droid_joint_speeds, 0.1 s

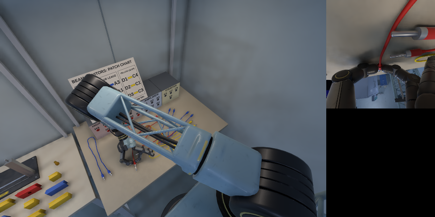R joints -22 82 -19 83 -144 -62 -86, 548 121 10, -64 8 -76, -31 -94 16, 6, tips 0 -17 158, 30 123 158, 0 12 161, -30 126 155. Torso joints 818. Camera 142 217 952, 51 -42 -75, -64 -77 0

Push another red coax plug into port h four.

[-0.02, -0.18, -0.04, 0.12, -0.03, -0.07, 0.00, 1.00, 0.000, 0.000, 0.000, 0.000, 0.000, 0.000, 0.000, 0.000, 0.000, 0.000, 0.000, 0.000, 0.002]
